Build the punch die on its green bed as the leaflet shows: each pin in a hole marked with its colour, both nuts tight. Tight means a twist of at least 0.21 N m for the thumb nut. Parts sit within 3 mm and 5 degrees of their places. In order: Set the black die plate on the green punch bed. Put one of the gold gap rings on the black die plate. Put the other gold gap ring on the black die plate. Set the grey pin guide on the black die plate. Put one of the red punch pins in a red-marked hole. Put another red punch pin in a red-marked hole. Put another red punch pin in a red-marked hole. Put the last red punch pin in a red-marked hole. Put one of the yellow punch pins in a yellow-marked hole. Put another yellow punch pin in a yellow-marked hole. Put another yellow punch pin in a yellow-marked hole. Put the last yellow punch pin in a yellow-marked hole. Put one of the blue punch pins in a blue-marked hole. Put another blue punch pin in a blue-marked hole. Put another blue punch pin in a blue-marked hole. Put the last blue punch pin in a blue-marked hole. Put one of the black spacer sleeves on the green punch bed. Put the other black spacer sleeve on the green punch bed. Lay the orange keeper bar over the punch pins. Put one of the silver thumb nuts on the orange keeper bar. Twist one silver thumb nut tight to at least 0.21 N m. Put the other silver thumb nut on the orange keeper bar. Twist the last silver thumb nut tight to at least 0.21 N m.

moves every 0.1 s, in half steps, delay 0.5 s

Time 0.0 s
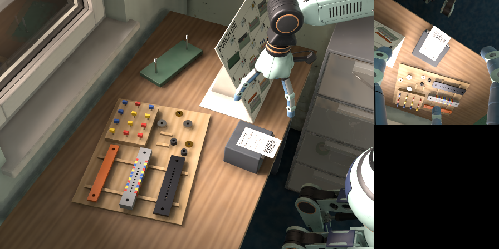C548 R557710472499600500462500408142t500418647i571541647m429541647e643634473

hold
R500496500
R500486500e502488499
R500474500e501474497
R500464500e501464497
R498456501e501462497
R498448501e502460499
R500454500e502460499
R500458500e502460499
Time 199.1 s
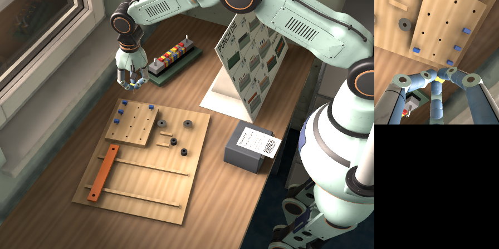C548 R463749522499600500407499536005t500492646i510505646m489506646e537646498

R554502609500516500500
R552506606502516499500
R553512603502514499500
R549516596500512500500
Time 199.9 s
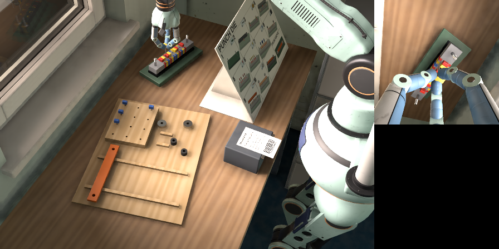C548 R487747569500600499418500558005t500492646i510505646m489506646e549646522

hold
hold
hold
R500506496500504500500
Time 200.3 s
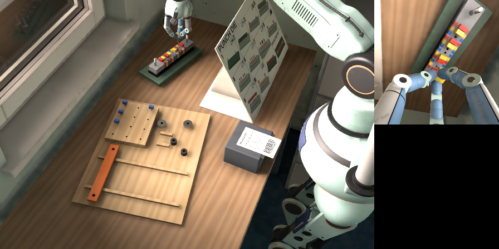C548 R496751586500600499422500563005t500492646i510505646m489506646e553654532

R500512491500506500500t500502499i491499496m509498496
R501514493
R501514497
R501512502
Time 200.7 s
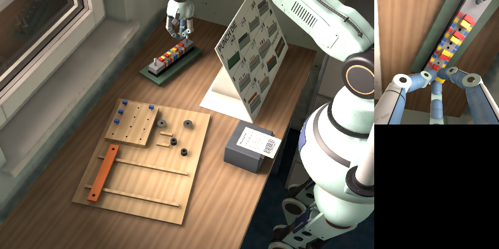C548 R497753588500600500423500563005t500492646i510505646m489506646e553656533

R500510504t500501499
R500508504
R499508503m509499496
hold
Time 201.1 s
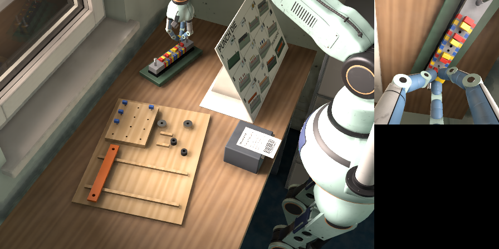C548 R497755587500600500424500565005t500492646i510506646m489506646e553656532

Ri491498496
R500500500
Rt500501500
hold
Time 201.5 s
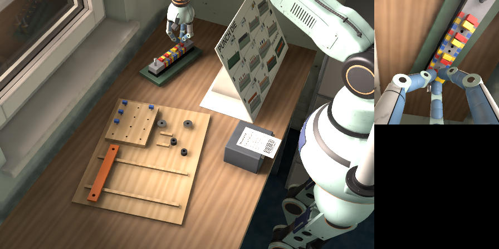C548 R497758588500600500424500565005t500491646i510506646m489506646e553658533

R500504500
R499508498
R499512498
R498510501
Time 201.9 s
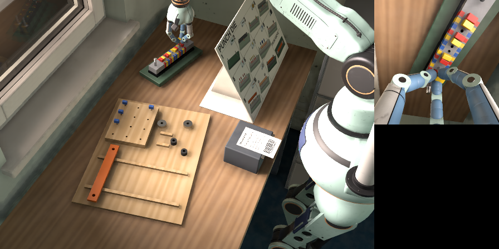C548 R497758588500600500424500565005t500491646i510506646m490506646e553658533

R498510501
R500510500
hold
hold
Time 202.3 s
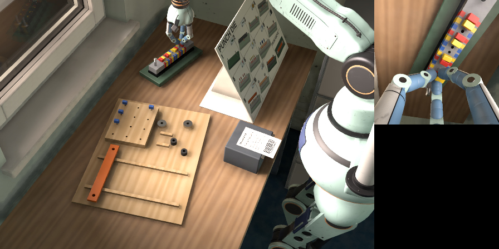C548 R497759588500600500424500565005t500491646i510506646m490506646e552659533

hold
Ri495499498m504499498
Rt500499500i499500500m501500500
Rt500498500i502501500m498501500
